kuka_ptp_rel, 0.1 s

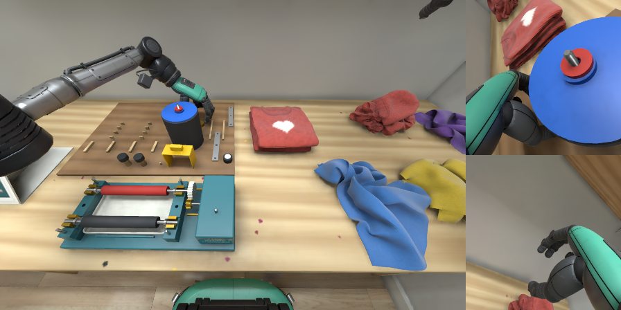R joints 96 67 -37 116 52 -87 43, 571 -322 353, 49 -9 -87, 85 -16 50, 48, tips 15 15 125, 24 78 126, 6 79 126, -10 40 66, -21 39 59. L joints 102 28 -86 53 120 -76 -70, 653 121 40, 0 1 -100, 0 100 1, 38, tips 15 -20 124, 24 -73 125, 6 -73 125, -10 -40 66, -21 -39 60. Torso joints 142. Base. Head 0 34. Camera 201 0 373, 65 0 -76, 0 -100 0

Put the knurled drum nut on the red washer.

R: GRIP(48.0)
L: PTP_REL {A1 -0.48, A2 -0.14, A3 0.08, A4 -0.23, A5 -0.18, A6 0.26, A7 -0.31}
L: GRIP(38.1)
